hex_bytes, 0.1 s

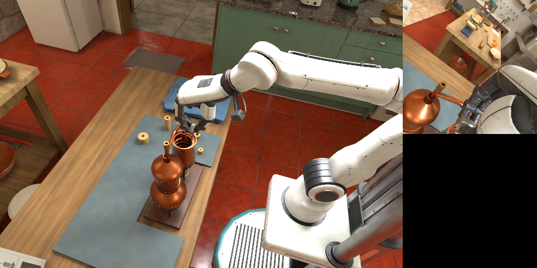R 16 578 532, -3 100 8, -95 -5 31, 8, tips 22 51 176, 33 80 178, 9 80 178, -14 61 79, -31 60 72. Base. Camera 998, 6 75 66, 100 -7 0

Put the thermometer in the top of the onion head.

8D6899763800800800FFF800800800800800800800800800800800800800800800800800800
